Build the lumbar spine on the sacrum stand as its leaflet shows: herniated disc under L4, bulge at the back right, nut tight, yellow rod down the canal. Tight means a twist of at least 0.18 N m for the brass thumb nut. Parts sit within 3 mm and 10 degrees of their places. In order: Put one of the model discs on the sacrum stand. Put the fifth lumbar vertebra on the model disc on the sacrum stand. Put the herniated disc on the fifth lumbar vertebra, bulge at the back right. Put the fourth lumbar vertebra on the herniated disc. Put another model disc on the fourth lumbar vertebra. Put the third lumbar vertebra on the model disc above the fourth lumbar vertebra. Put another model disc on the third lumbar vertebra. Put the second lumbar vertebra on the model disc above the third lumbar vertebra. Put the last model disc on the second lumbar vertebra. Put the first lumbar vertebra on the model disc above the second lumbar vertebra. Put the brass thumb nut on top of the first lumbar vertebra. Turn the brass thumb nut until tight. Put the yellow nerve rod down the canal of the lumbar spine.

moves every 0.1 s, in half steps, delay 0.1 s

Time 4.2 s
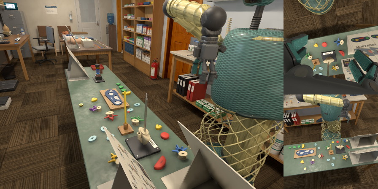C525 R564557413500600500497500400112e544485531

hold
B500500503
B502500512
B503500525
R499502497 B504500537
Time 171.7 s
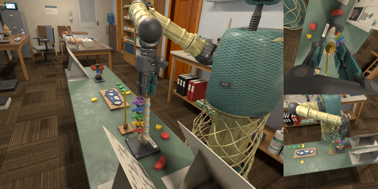C525 R506568402500600500423500436034e495491521

R501500498500394500500
R501500498500394500500
R500502500500392500500
R502502501500398500500
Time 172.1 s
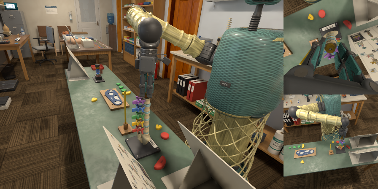C525 R506568402500600500493500400034e491498521

R500504500500424500500
R501506498500454500500
R503506499500480500500
hold
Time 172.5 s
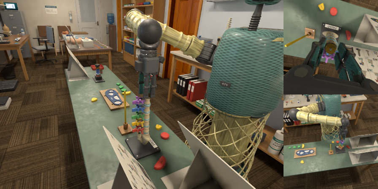C525 R506569402500600500541500409034e489503521

hold
R501498498502500501478
hold
R500500500500500500500
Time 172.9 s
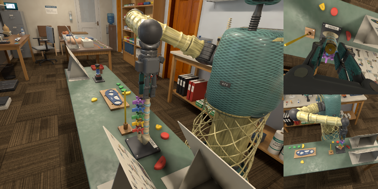C525 R506569402500600501542501409025e489503521

hold
hold
hold
R501500498500528500500
R503500499500558500500
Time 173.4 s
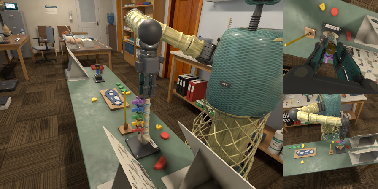C525 R506569402500600501542501409024e489503521

R503500499500580500500
R503500499499594502500
R501500498499600502500e511476500
R501500498500602500500
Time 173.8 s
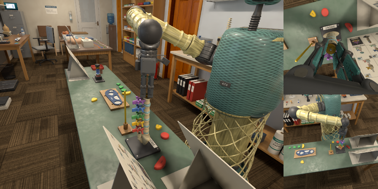C525 R506569402500600500488500401024e491498521

R501500498498602499500
R501498498500602500500
R501498498500602500500
R501498498500602500500
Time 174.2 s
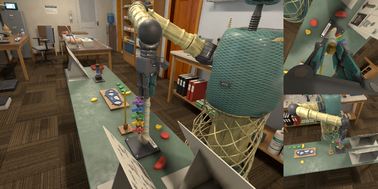C525 R506569402500600500429500430024e494492520

R501498498499602502500
R501498498499602502500
R501498498500600500500
R501498498500600500500
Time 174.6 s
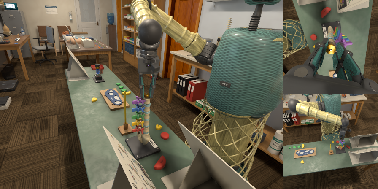C525 R506569402500600500400500508024e498484519

R501498498500602500500
R501498498500602500500
R501498498502602501500
R503498499502602501500
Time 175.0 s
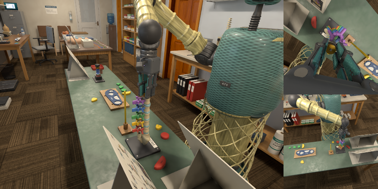C525 R506569402500600500433501574024e504476517

R502498501501600503500
R500498500501600503500
R501500498500602500500
R501500498500602500500
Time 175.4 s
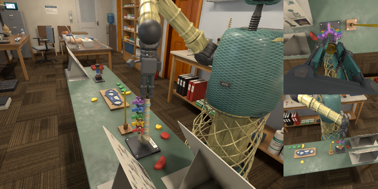C525 R506569402500600500493500600024e512466514

R501498498502602501500
R501498498502598501500
R501498498502580501500
R500498500502560501500
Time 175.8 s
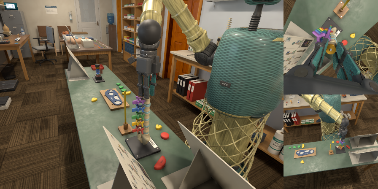C525 R506569402501600500564500577024e523456508

R500498500500532500500
R500498500499510502500
hold
hold
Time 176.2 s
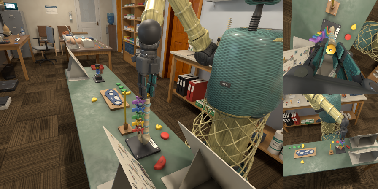C525 R506569402500600500587500549024e528453505

R501494498500488500514
R501490498500474500510
R500492500500446500500
R500498500500422500500
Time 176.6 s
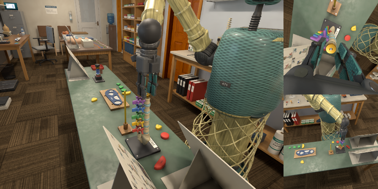C525 R506568402500600500583500556038e526454506

R500502500500410500500
R500502500500408500500
R503500499500408500500
R503498499500408500500
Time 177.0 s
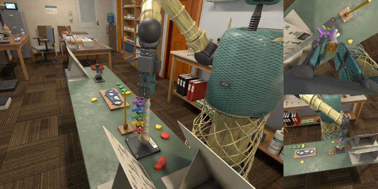C525 R506568402500600500533500594034e516462512

R500500500500408500500
R499500502500408500500
R500500500500408500500
R501502498500408500500
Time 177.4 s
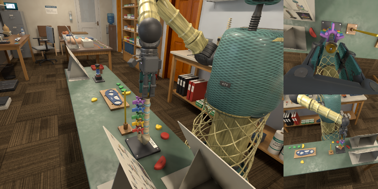C525 R506568402500600500465500594034e508471516

R501502498500408500500
R501500498500412500500
R502504501500434500500
R502506501500458500500
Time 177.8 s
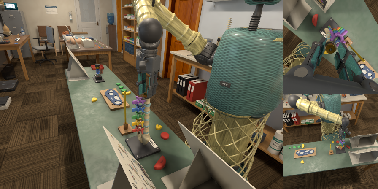C525 R506568402500600500418500557034e502480518

R502506501500480500500
hold
hold
R501500498500500500478
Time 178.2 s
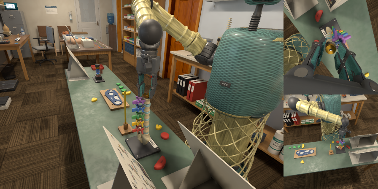C525 R506569402500600500406500533034e500482519

R501500498
hold
hold
hold
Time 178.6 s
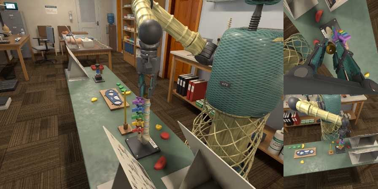C525 R506569402500600500406500533025e500482519

hold
R502498501500528500500
R502498501500558500500
R500498500500582500500
R501500498500494500500
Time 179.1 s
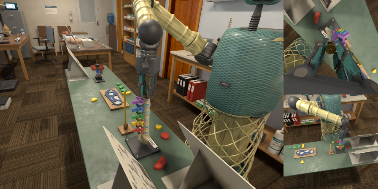C525 R506569402500600500411500546025e501480519

R502498501
hold
hold
hold
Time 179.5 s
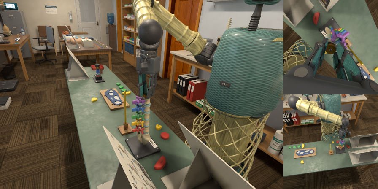C525 R506569402500600500413500550025e501480518

R502500501500510500500
R502500501500524500500
R502498501500530500500
R502498501500528500500
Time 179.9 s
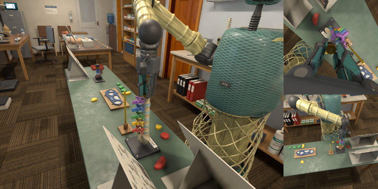C525 R506569402500600500417500556025e502479518

R502498501500520500500
hold
R502498501
hold
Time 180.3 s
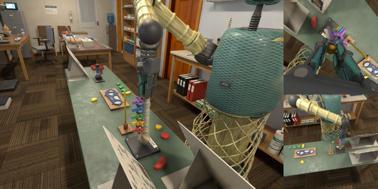C525 R506569402500600500425500566025e503478518

R502498501500502500500
R502498501500512500500
R502498501500522500500
R502500501500526500500
R502500501500526500500
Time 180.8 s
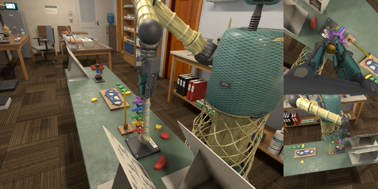C525 R506569402500600499431500572024e504477518

hold
R502500501502506501500
hold
hold
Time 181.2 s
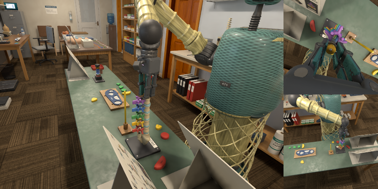C525 R506569403499600499440500580024e505475517

R502498501500512500500
R502498501500524500500
R502498501500530500500
R502498501501530498500
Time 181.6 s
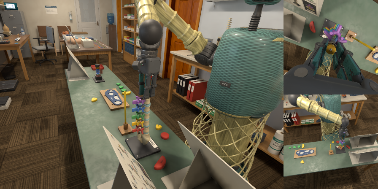C525 R506569403499600500447500585024e506474517

R500498500501520498500
hold
hold
R500498500499502502514
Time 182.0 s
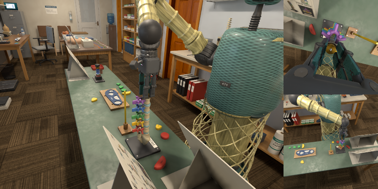C525 R506569403500600500458500591025e507473517

R501498498499502502512
R501498498500502500500
hold
hold
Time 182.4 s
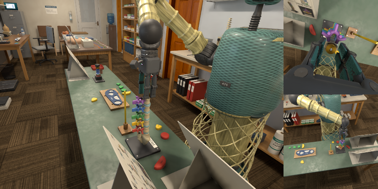C525 R506569402500600500459500591037e507472516

R502498501
R502494501
R502478501500498500500
R499460502500494500500
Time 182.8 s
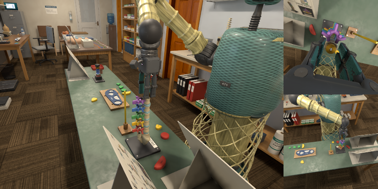C525 R506568402500600500459500591037e507472517

R499440502500474500500
R497428503500454500500
R488432508500438500500
R479440513502426501500
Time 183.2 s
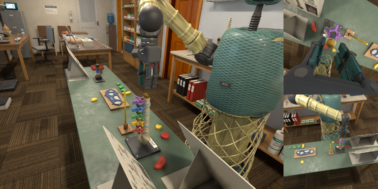C525 R506558403500600500447500585037e508471520

R471452516502422501500
R468462519500420500500
R464474522500420500500
R464484524502420501500
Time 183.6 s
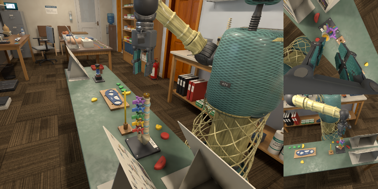C525 R500545406500600499407500538037e504476526

R466490524502420501500
R467496525500420500500
R467506525500420500500
R468512528502420501500
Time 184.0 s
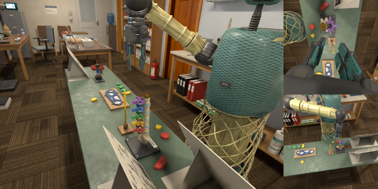C525 R492543412500600499402500479037e499484532

R471516527502420501500
R474516526500420500500
R475518528500418500500
R474520530502418501500
